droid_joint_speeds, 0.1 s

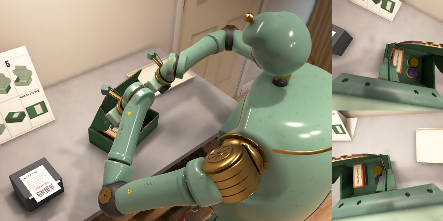R joints 85 32 -88 115 78 -105 117, 515 -102 155, 58 -1 -82, 0 -100 1, 2. L joints 54 23 -52 116 73 -130 104, 515 105 155, 57 -1 -82, -3 -100 -1, 2. Torso joints 361. Base. Camera -27 719 954, 35 -65 -67, -84 -54 8

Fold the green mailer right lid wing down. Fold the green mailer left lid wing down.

[-0.47, -0.01, -0.41, 0.43, -1.35, -0.35, 0.86, 1.00, -0.46, 0.27, -0.55, 0.40, -1.73, 0.85, 0.05, 1.00, 0.000, 0.000, 0.000, 0.00]
